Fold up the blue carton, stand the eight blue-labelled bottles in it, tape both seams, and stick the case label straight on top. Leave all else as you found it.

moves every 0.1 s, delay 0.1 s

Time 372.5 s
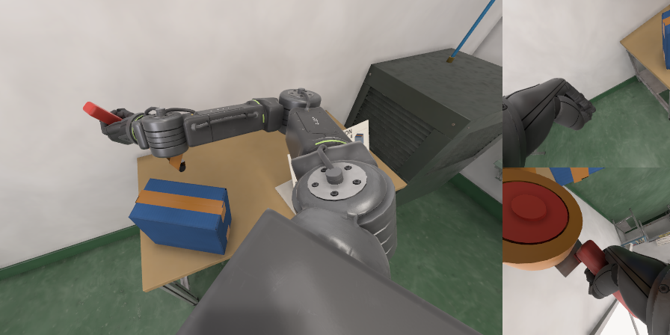C551 R423573350450486586428562469000t499542592i517532573m505529566r493523567l483528573e527572347 L360599236500600500557500418000t512462600i519458606m503460604r490458602l476457592e396561147 E445550

B493435566
B492438563
B493442560
B493445557
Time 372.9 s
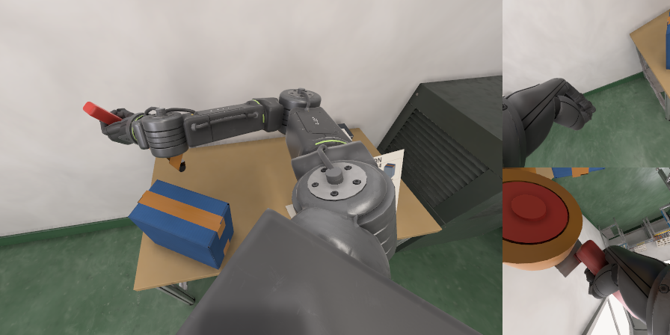C551 R423573350450486586428562468000t499542592i517532573m505529566r493523567l483528573e527572347 L360599236500600500557500418000t512462600i519458606m503460604r490458602l476457592e396561147 E445550

B494448553
B494452549
B494457545
B494461541
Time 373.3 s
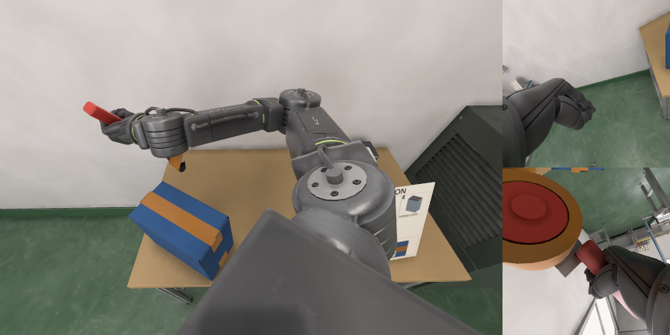C551 R423573350450486586428562468000t499542592i517532573m505529566r493523567l483528573e527572348 L360599236500600500557500418000t512462600i519458606m503460604r490458602l476457592e397561147 E445550

B495465536
B496470531
B496475526
B497479521
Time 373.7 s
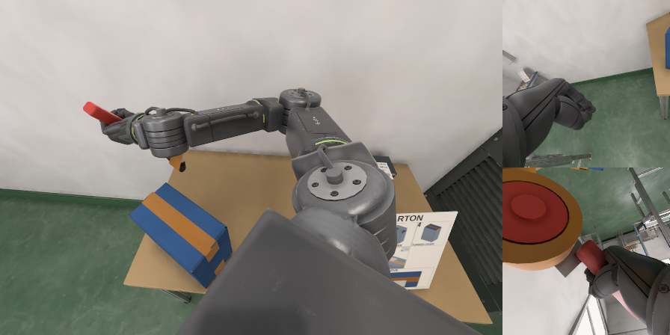C551 R423573350450486586428562468000t499542592i517532573m505529566r493523567l483528573e527572348 L360599236500600500557500418000t512462600i519458606m503460604r490458602l476457592e398561147 E445550

B497484516
B498490511
B499495506
hold
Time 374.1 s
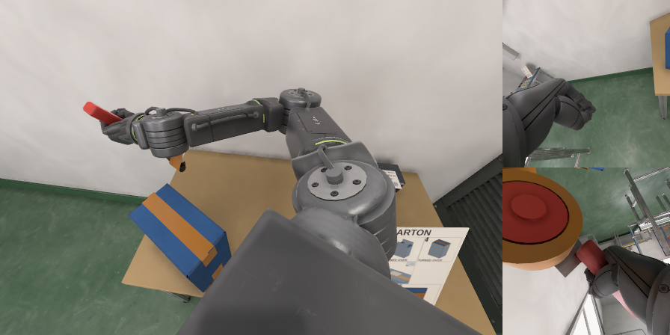C551 R423573350450486586428562468000t499542592i517532573m505529566r493523567l483528573e526572349 L360599236500600500557500418000t512462600i519458606m503460604r490458602l476457592e400561146 E445550

hold
hold
hold
hold
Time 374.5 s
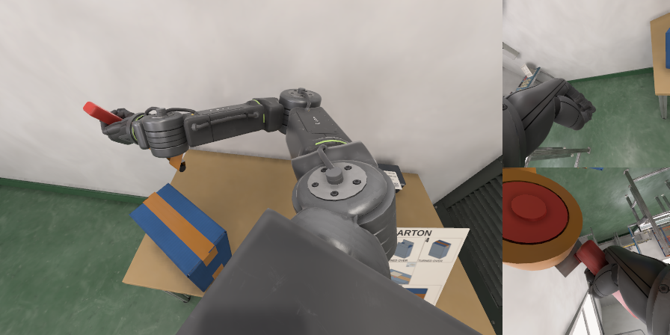C551 R423573350450486586428562468000t499542592i517532573m505529566r493523567l483528573e527572350 L360599236500600500557500418000t512462600i519458606m503460604r490458602l476457592e401561147 E445550

R510508509496507503500
R517519518491514506500
R525529527486521509500
R530534531483524512500
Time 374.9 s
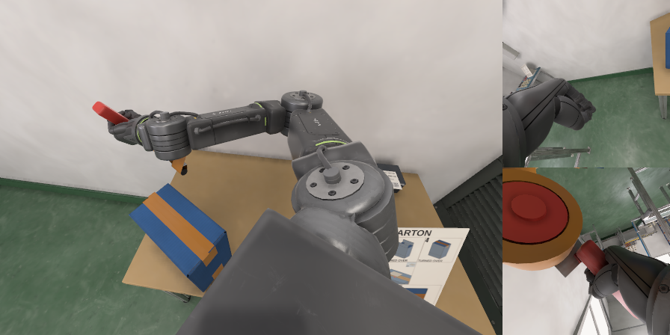C551 R426577354459489590423557472000t499542592i517532573m505529566r493523567l483528573e528573350 L360599236500600500557500418000t512462600i519458606m503460604r490458602l476457592e401561147 E445550

R534537533482527513500
R537538532482528513500
R540538531481528513500
R541538529481528513500
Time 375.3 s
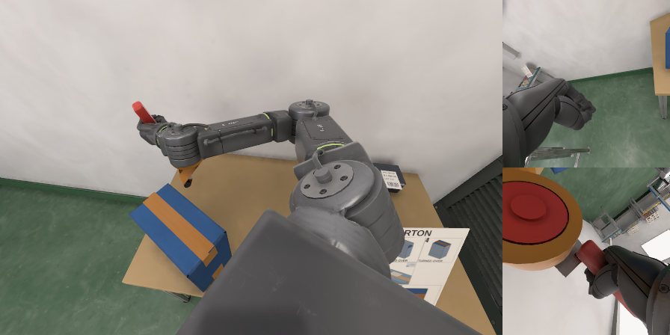C551 R438590365488505599409540487000t499542592i517532573m505529566r493523567l483528573e534578348 L360599236500600500557500418000t512462600i519458606m503460604r490458602l476457592e401561147 E445550

R543538529481528513500
R543538528481528513500
R544538528481528513500
R544537528481528513500 Lt497503501
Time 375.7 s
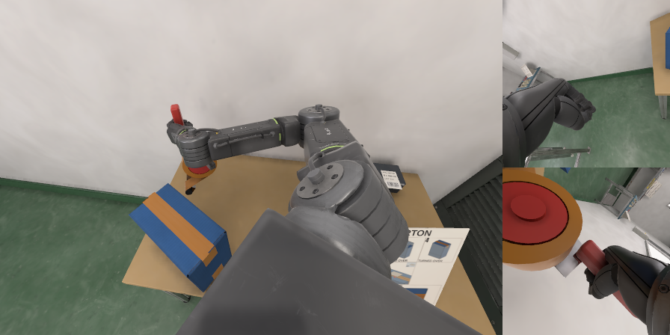C551 R453604375516526595404524510000t499542592i517532573m505529566r493523567l483528573e540580346 L360599236500600500557500418000t512462600i519458606m503460604r490458602l476457592e401561147 E445550

R545537526481528513500e517494498
R546537524480528513500
R547537522480528514500
R547537520480528514500
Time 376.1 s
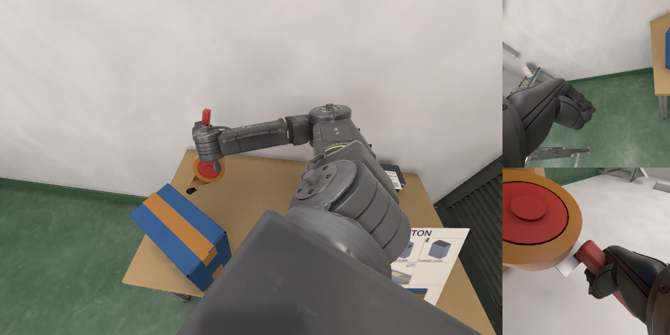C551 R468617383538549578408515536000t499542592i517532573m505529566r493523567l483528573e546579345 L360599236500600500557500418000t512462600i519458606m503460604r490458602l476457592e401561147 E445550

R548536518481528514500
R549537515481528514500
R550536513481528514500
R550537511480528514500
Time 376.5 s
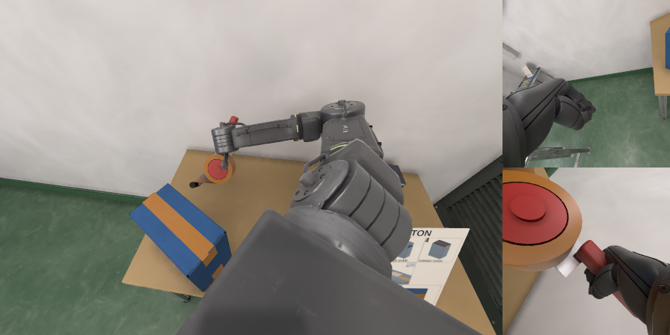C551 R484631389549570551421511561000t499542592i517532573m505529566r493523567l483528573e552576343 L360599236500600500557500418000t512462600i519458606m503460604r490458602l476457592e401561147 E445550

R550537510480528514500
R551537509480528515500
R551537508481528515500 Lt497503500
R551537507481528515500
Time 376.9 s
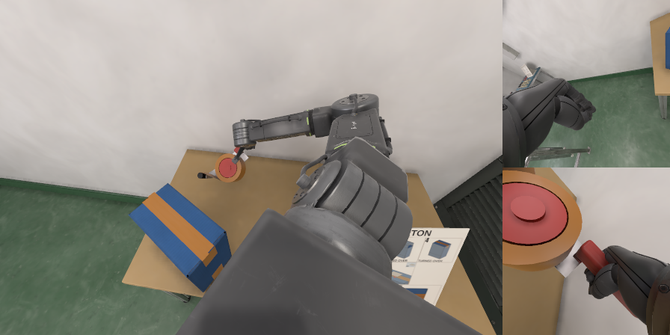C551 R501645391548586518442516580000t499542592i517532573m505529566r493523567l483528573e558571342 L360599236500600500557500418000t512462600i519458606m503460604r490458602l476457592e400561147 E445550

R551538505481527515500 Lm500498501
R551537504481527515500
R550538500481528515500
R547539498482527514500
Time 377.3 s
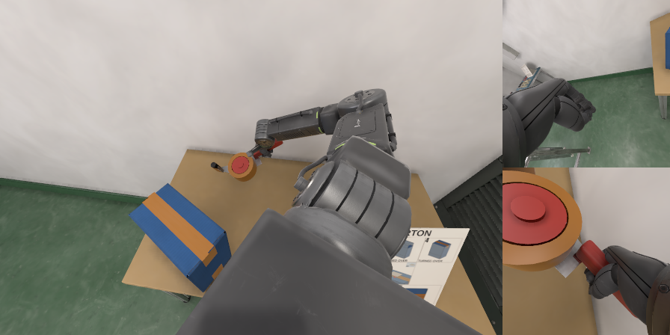C551 R517659392534593485466527590000t499542592i517532574m505529566r493523567l483528573e561568341 L360599236500600500557500418000t512463600i519458606m503460604r490458602l476457592e400561147 E445550

R539540497485522512500
R528541497490516509500
R516542497494510506500
R508542498
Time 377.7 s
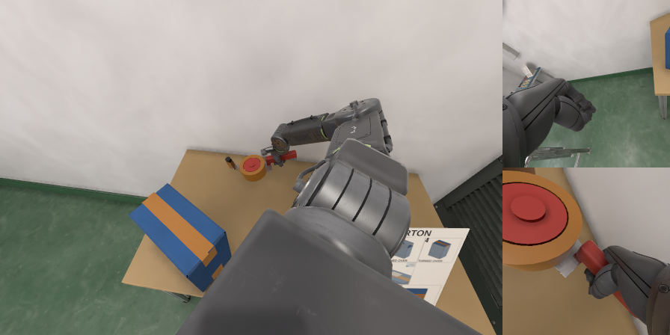C551 R528673391517592463484539591000t499542592i517532574m505529566r493523567l483528573e561573340 L360599236500600500557500418000t512463600i519458606m503460604r490458602l476457592e400561147 E445550

R503539498
R500535498
R499526498
R499519498
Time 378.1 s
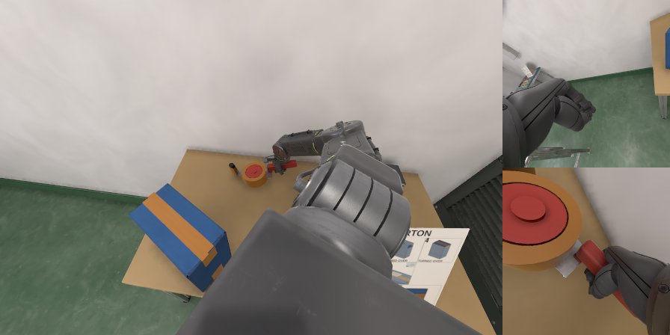C551 R530686390514591461487541590000t499542592i517532574m505529566r493523567l483528573e556586337 L360599236500600500557500418000t512463600i519458606m503460604r490458602l476457592e400561147 E445550

R499514498 Lt497502501
R499511498
R500507499
hold
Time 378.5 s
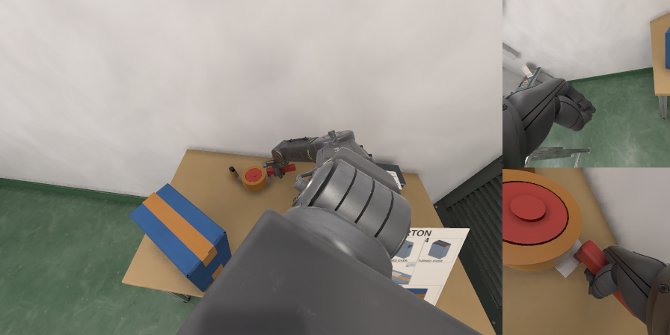C551 R530692390514591461486540590000t499542592i517532573m505529566r493523567l483528573e552591336 L360599236500600500557500418000t512462600i519458606m503460604r490458602l476457592e400561147 E445550

hold
Li500501500
Lm500499501
hold
Rt495500496i500501505m500502508r499505510l499507507
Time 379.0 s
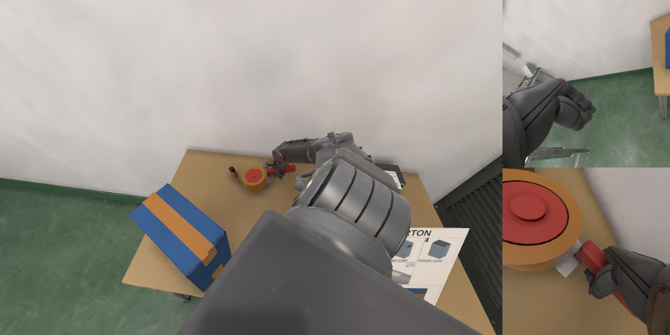C551 R530692390513592462486540591000t499542592i517532573m505529566r493523567l483528573e551592336 L360599236500600500557500418000t512462600i520458606m503460604r490458602l476457592e400561147 E445550

Rt486478500i501507509m500503510l499508508
Rt485474499i501507509m500504510r499506511l499509507
Rt488479498i500509508m499506510r499507510l499510506
R500499499500500501500t495481502i499510507m499507510r499508510l500511505
